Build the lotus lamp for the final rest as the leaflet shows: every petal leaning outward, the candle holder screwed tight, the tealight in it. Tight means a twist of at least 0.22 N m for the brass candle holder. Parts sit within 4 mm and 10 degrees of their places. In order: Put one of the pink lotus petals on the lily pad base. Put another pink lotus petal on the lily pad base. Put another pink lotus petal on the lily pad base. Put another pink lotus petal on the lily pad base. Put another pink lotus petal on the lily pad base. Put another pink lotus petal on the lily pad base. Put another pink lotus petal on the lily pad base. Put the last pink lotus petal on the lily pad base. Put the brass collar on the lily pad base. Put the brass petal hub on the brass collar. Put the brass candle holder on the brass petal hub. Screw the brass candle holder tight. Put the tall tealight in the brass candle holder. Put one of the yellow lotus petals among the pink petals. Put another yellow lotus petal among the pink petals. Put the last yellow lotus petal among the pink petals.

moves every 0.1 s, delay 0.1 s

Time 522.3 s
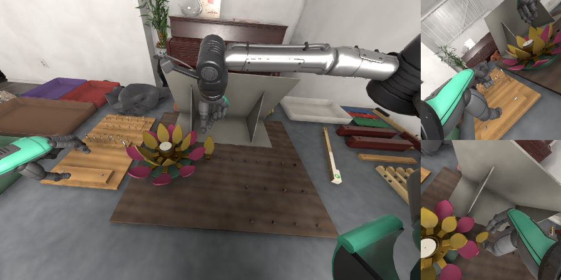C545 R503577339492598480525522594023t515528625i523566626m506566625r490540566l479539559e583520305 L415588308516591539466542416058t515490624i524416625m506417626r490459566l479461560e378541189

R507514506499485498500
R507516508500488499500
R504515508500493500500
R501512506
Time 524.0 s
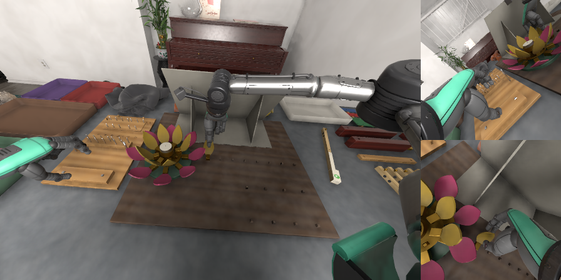C545 R506596341498593463505537593023t515528625i523566626m506566625r490540566l479539559e586528306 L415588308516591539466542416058t515490624i524416625m506417626r490459566l479461560e378540189

R501506497496500500500
hold
hold
hold
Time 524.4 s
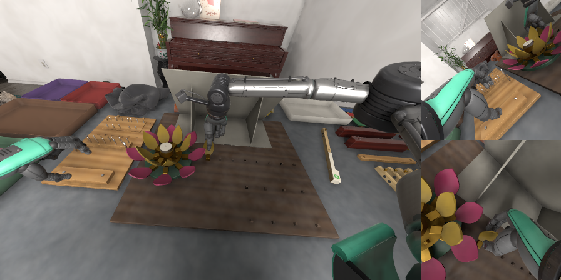C545 R506599340498591458505542591023t515528625i523566626m506566625r490540566l479539559e585529306 L415588308516591539466542416058t515490624i524416625m506417626r490459566l479461560e378540189

Rt500506500i500495500m500496500
hold
Rt500506500i500494500m500496500
Rt500505500i500494500m500496500
Rt500505500i500494500m500496500
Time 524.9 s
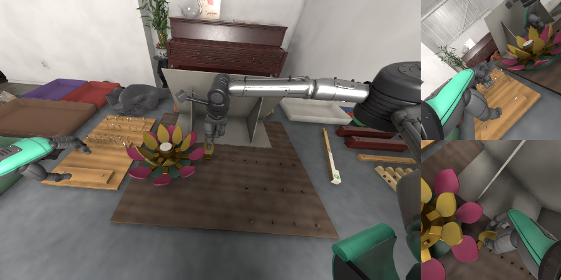C545 R506599340498591458505542591010t515535625i524559626m506561625r490540566l479539559e585529306 L415588308516591539466542416058t515490624i524416625m506417626r490459566l479461560e378540189

Rt500505500i500494500m500496500
Rt500505499i500494499m500495500
Rt500506499i500495499m500495500
Rt500501499i500499499m500495500
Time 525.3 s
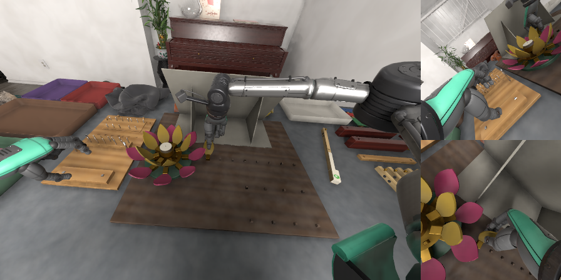C545 R506599340498591458505542591001t515539625i524554626m506556625r490540566l479539559e585529306 L415588308516591539466542416058t515490624i524416625m506417626r490459566l479461560e378540189

Rt500502499i499498499m500500499
Rt501516494i498492497m500495496r500500499l500500499
Rt503529487i497486494m499489493r500500497l501500497
Rt505536481i495482492m499484492
